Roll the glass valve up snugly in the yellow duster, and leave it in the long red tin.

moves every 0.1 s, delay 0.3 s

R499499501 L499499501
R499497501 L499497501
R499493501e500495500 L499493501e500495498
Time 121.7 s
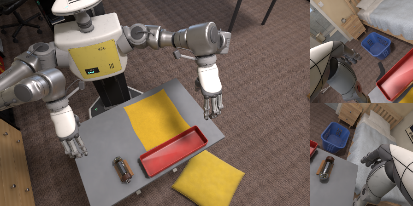C558 R425663317500600500529500404104t509490633i525612635m507613635r489613631e334632329 L536649345500600500472500596103t509510633i525388635m506387635r489387631e566653429

R499487501e500489499 L498486501e500488498
R498481501e500482499 L498480501e500482498
R498476501e500478499 L498475501e500477498
R498472501e501476500 L499471501e499475496
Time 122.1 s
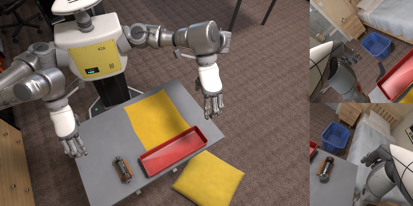C558 R425661317500600500529500404104t509490633i525612635m507613635r489613631e334631329 L536648345500600500472500596103t509510633i525388635m506387635r489387631e566652429

R499470500e501475500 L499470501e499475495
R499472500e501476500 L499472500e499476496
R499475501e501478500 L499476500e500477498
R499479501e500480500 L499479501e500480498
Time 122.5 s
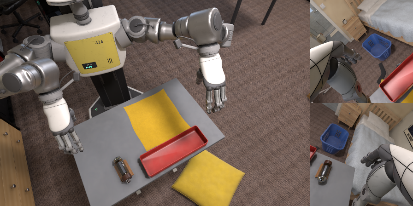C558 R425651317500600500529500404104t509490633i525612635m507613635r489613631e334622329 L536637345500600500472500596103t509510633i525388635m506387635r489387631e566642429

R499481501e500482499 L498480502e500482498
R499478501e500480499 L498477501e500480498
R499477501e501479499 L499477501e500478498
R499476501e500478500 L499476501e500478498
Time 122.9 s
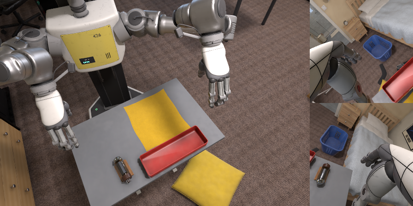C558 R425641317500600500529500404104t509490633i525612635m507613635r489613631e334612329 L536628345500600500472500596103t509510633i525388635m506387635r489387631e566633429

R498478501e500480500 L499478501e500480498
R498478501e500481500 L499478501e500480497
R499480501e501482499 L498479501e500481498
R499479501e501481499 L498479501e500481498
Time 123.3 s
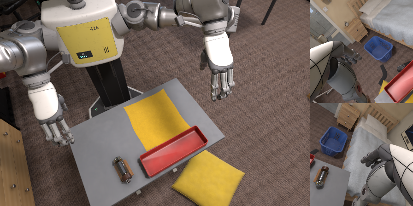C558 R425632317500600500529500404104t509490633i525612635m507613635r489613631e334603329 L536618345500600500472500596103t509510633i525388635m506387635r489387631e566624429

R499480501e500481499 L499480501e500481499
R498485501e499484499 L499484501e500484500
R498492501e500491499 L498491501e500491499
hold
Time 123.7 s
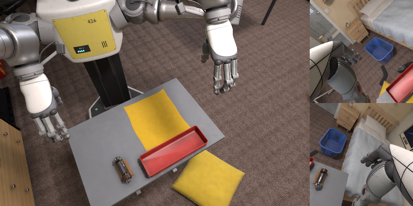C558 R425623317500600500529500404104t509490633i525612635m507613635r489613631e334594329 L536610345500600500472500596103t509510633i525388635m506387635r489387631e566615429

R499499500
hold
L499498501
hold
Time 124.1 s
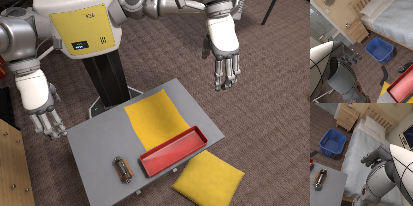C558 R425621317500600500529500404104t509490633i525612635m507613635r489613631e334589329 L536607345500600500471500596103t509510633i525388635m506387635r489387631e566610429

B497503503
B489511513
B478522526
B468531537
B460537544
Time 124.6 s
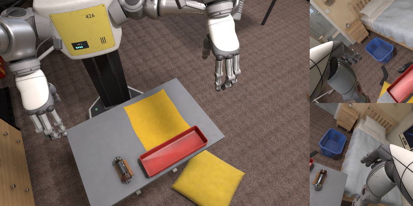C558 R426621317500600500529500404104t509490633i525612635m507613635r489613631e335589329 L536607345500600500471500596103t509510633i525388635m506387635r489387631e566610430

B458539546
B461537544
B468531537
B478521525
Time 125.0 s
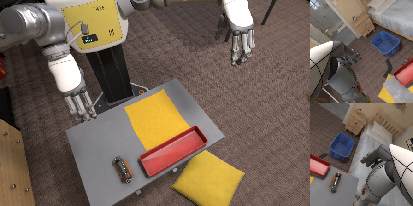C558 R447620335500600500538500407104t509490633i525612635m507613635r489613631e355589338 L554607373500600500462500593103t509510633i525388635m506387635r489387631e576610461

B490510512
hold
hold
hold
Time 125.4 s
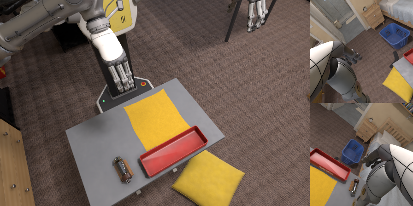C558 R468620357499600500547500412104t509490633i525612635m507613635r489613631e375590349 L571607407499600499453500588103t509510633i525388635m506387635r489387631e582610494

hold
hold
hold
hold
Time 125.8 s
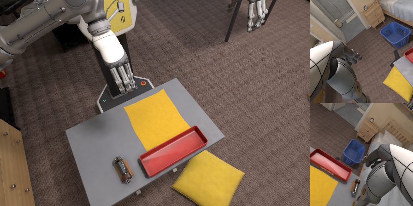C558 R468621356500600501548501412104t509490633i525612635m507613635r489613631e376590350 L571607406500600500452500588103t509510633i525388635m506387635r489387631e583610496

hold
R497503497500502500500t500503501i500497501m500497500r500497500 L495504500t500497501i500503501m500503500r500504500e500500502
R497508496500506500500t501507501i500493501m500493500r500493500 L492511501t501493501i500507501m500507500r500507500e500499509
R495516491500510500500t502510500i500490500m500490500r500490500 L488521501500501500500t502490500i500510500m500510500r500510500e500502512
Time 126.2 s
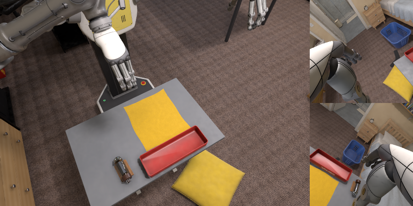C558 R469620357500600500548500412104t509490633i525612635m507613635r489613631e377589350 L571607407500600500452500588103t509510633i525388635m506387635r489387631e583610496

R494522485500514500500t502510500i500490500m500489500r500489500 L484530500500502500500t502489500i500510500m500511500r500510500e500508511
R493527481500517500500t502509499i500491499m500489500r500489500e501508498 L481536498t501491499i500509499m500511500r500511500
R493529480500518500500t501509500i500491500m500489500r500489500e501500500 L479539498500501500500t501491500i500509500m500511500r500511500
R493530479499519500500t501506500i500496500m500499500r500495500 L479540498500502500500t501495500i500504500m500505500r500505500
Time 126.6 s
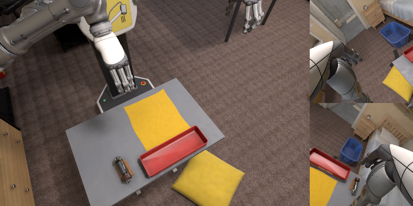C558 R468624355499600500541501409092t510497634i525604636m506606635r489606631e377591349 L569612407500600500452500588092t510503634i525395636m506394635r489394631e583610499

R492529480499519500500t500510500i500496500m500497500r500495500 L479540499t501495500i500504500m500505500r500505500
R493529480499518500500t500501500i500499500r500499500e506504499 L479540499500502500500t500497500i500502500m500501500
R493530480499518500500t500502500i500496500m500495500r500497500e506503499 L478541498500502500500t500489500i500507500m500503500
R493529480500518500500t500504500m500499500e507508498 L479540499500502500500t500499500i500502500m500501500
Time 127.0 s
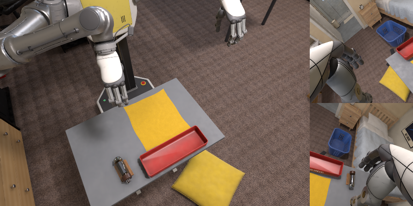C558 R465636346499600501517501401070t512508634i525594636m506594635r489593631e377592349 L561628406500600500455500589069t512492634i525406636m506407635r489406631e583616502

R493530480500519500500t501517499i500492500m500497500e509509498 L479540499
R492530479499519500500t500501500i500499500e510505499 L479540498500502501500
R492529480499519500500t499496500e511508499 L479541498
R493529480500518500500 L479540499500502500500e493537493
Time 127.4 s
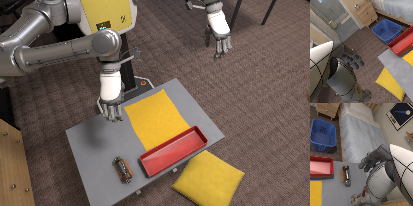C558 R462649338500600501490501400063t512512634i525591636m506592635r489591631e379595348 L553645406501600500457500590058t513485634i525411636m506409635r489409631e582626502

R493530480500518500500 L479540499e484559486
R493530480499518500500e513512499 L479540498500502500500e477569486
R493530480499519500500t500499500e514510500 L479541498500502500500e477558491
R493528480499519499500 L479541499
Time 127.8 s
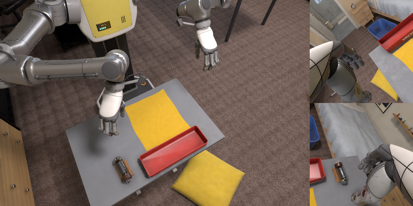C558 R459662329500600501463501407060t513514634i525589636m506590635r489590631e383599347 L544662405500600500459500591063t512489634i525409635m506409635r489409631e580639500

R493529481499518499500 L479540499500502499500
R492530480499518500500 L479540499
R493529480500518500500 L480540499500502500500
R493528481500518500500 L481539498
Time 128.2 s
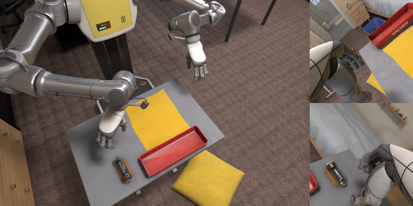C558 R456674320500600501440501420061t512512634i525590636m506590635r489590631e388604347 L536679405500600500461500592063t512489634i525409635m506409635r489409631e572662497

R494525483499516500500 L482535499500502500500
R495519488499512500500 L486526500
R497511492499507499500 L491516500
R498505497499504499500 L495508500
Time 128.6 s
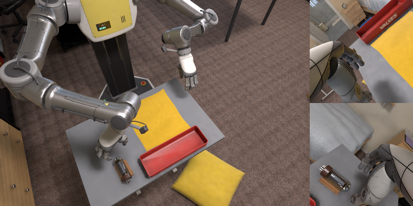C558 R453687312500600501421501439061t512512634i525590636m506590635r489590631e393613347 L528696404500600500464500593063t512489634i525409635m506409635r489409631e565674499

hold
R499499501500500500500
hold
hold
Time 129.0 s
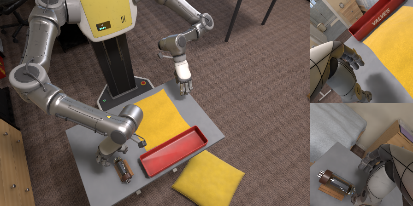C558 R452693308500600500414500449061t512512634i525590636m506590635r489590631e395618347 L524704404500600500465500594063t512489634i525409635m506409635r489409631e561679500

hold
hold
R499498501 L499498501
L499498502
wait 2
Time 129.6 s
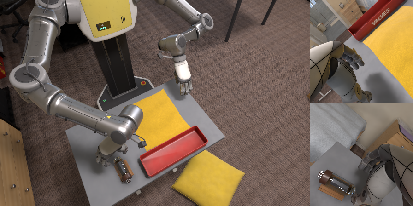C558 R452693308500600500414500449061t512512634i525590636m506590635r489590631e395618347 L524705404500600500465500594063t512489634i525409635m506409635r489409631e561679500

hold
R501504498500499500500t500502500r500498500
R503510495500498500500t500506500i500497500m500498500
R505519490500496500500t500501500i500499500r500499500
R508527486499494500500t500503500i500498500r500497500
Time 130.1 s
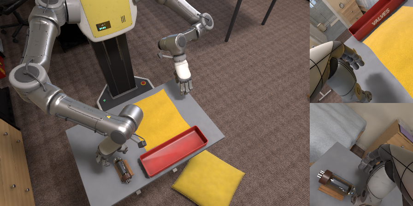C558 R452693308500600500414500449061t512512634i525590636m506590635r489590631e395618347 L524704404500600500465500594063t512489634i525409635m506409635r489409631e561679500

R507531486499495500500t500507500i500496500m500497500
R505532490499496500500t500499500i500499500m500499500
R502529494t500505500i500497500m500498500
R500525498t500497500i500500499
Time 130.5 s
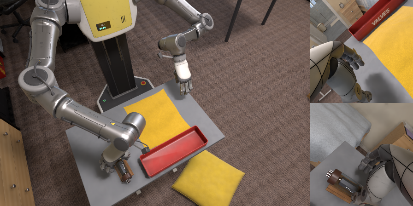C558 R455702303500600500417500444056t513516634i525588636m506588635r489588631e399622348 L524704404500600500465500594063t512489634i525409635m506409635r489409631e561679500

R500519500i500499500
R499512500i500501500
R499505501
R499501501500499500500
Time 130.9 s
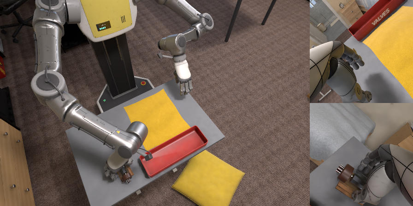C558 R456714300500600500419500442051t513518634i525585635m506586635r489586631e404629349 L524704404500600500465500594063t512489634i525409635m506409635r489409631e561679500

hold
Rt500502500i500498500m500498500r500498500
Rt501505500i500495500m500495500r500495500
Rt501508500i500491500m500491500r500492500
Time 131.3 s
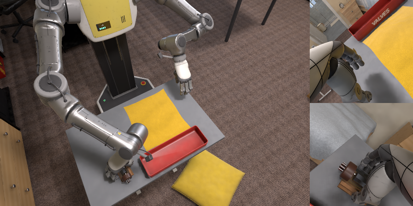C558 R456716300499600500419500441053t513516634i525586635m506586635r489586631e405631350 L524704404500600500465500594063t512489634i525409635m506409635r489409631e561679500

Rt502510500i500490500m500490500r500490500
Rt501507500
Rt500503499i500498499m500500499
Rt500509498i500497499m500500499
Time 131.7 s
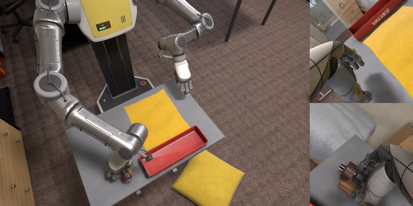C558 R456716300500600500419500441041t514522634i525579635m506579635r489580631e405631350 L524704404500600500465500594063t512489634i525409635m506409635r489409631e561679500

Rt501515497i499495499m500499499
Rt501514497i499494499r500498499
Rt501514497i499491498m500495499r500497499
Rt501514497
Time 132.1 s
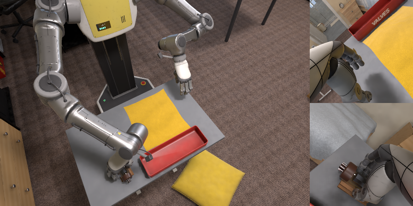C558 R456716300500600500419500441037t514524634i525577635m506577635r489576632e405631350 L524704404500600500465500594063t512489634i525409635m506409635r489409631e561679500

Rt501513497r500498499
Rt501514497
R499498501t501514497 Lt500498500i500502500m500502500r500502500
R499495501t501514497 Lt501495500i500505500m500505500r500505500
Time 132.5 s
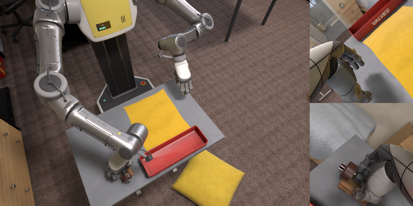C558 R456716300500600500419500441036t514525634i525577635m506576635r489576631e405631350 L524704404500600500465500594063t512489634i525409635m506409635r489409631e561679500

R499489502t501514497r500499500 L500498501t501492500i500508500m500508500r500508500
R500480504500497500500t500514497 L500498501499500500500t501495500i500505500m500505500r500505500
R502473507500493500500t500514497 L500498502t501496500i500505500m500505500r500505500
R505469513500488500500t500514497r500498500 Lt500497500i500504500m500504500r500504500
R509471520500484500500t500514497m500496499 Lt500497500m500504500
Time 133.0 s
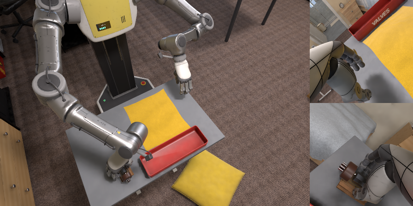C558 R456714301500600500419500441036t514524634i525577635m506576635r489577631e404630350 L524704404500600500465500594051t513483634i525415635m506415635r489415631e561679500

R512479527500481500500t500514497 Lm500501500
R515488532500481500500t500514497 Lt500491499i500505499m500503499
R517495536501481500500t500514497 Lt500499500i500501500m500501500
R518498538501481500500t500514497 Lt500497500i500502500m500502500
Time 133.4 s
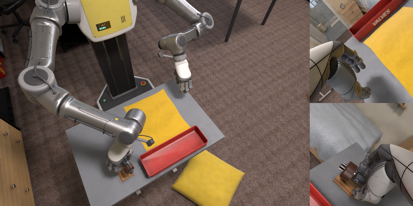C558 R459702307500600499432499427036t514524634i525577635m506576635r489577631e399622348 L524704405500600500465500594043t514480634i525420635m506420635r489419631e561679501

R518500538501481500500t500514497r500497499 Lt499503501i500498501m500499501
R518500539500481500500t500514497 Lm500499500
R518500539500481500500t500514497e509501502 Li500498500
R518500539501481500500t500514497r500498500e508504502
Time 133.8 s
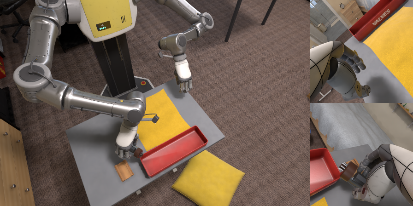C558 R467701321500600499455499411036t514524634i525577635m506576635r489577631e398618347 L524704405500600500465500594038t514476634i525422635m506422635r489420631e561679501

R518500539501481500500t500514497e511503503
R518500539500482500500t500514497 L499499500
R518500539500482500500t500514497
R518501539501481500500t500514497
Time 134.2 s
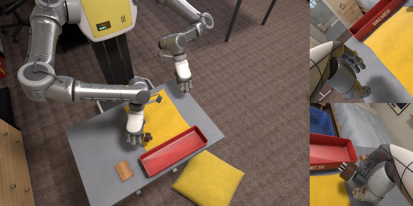C558 R476701337500600499481499402036t514524634i525577635m506576635r489576631e401617348 L524704405500600500465500594041t514478634i525420636m506420635r489420631e561679501

R517503536501481500500t500514497
R515507533501481499500t500514497r500497499
R513513529500481499500t500514497
R511519526500481500500t500514497i500492499
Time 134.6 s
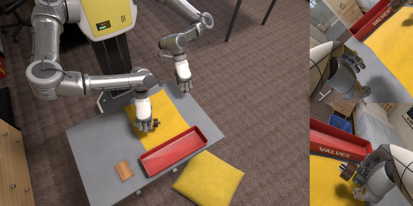C558 R484702352500600499508499400036t514524634i525577635m506576635r489576632e407617349 L524704405500600500465500594041t514478634i525420635m506420635r489420631e561678501

R509522522500483500500t500514497r500498500
R508522518501485499500t500514497
R505520513501489499500t500514497
R502516507500493499500t500514497r500497499
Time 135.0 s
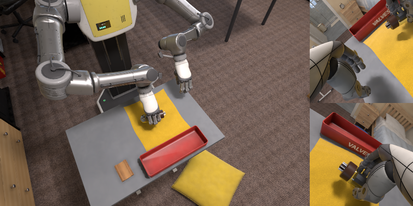C558 R490708364499600499535500406036t514524634i525577635m506576635r489576631e412619350 L524704405500600500465500594041t514478634i525420635m506420635r489420631e561678501

R500511503t500514497
R499507501t500511498i499494499m500497499r500498499
Rt500504500i500498500m500499500r500499500
Rt500499500i500501500m500501500r500501500
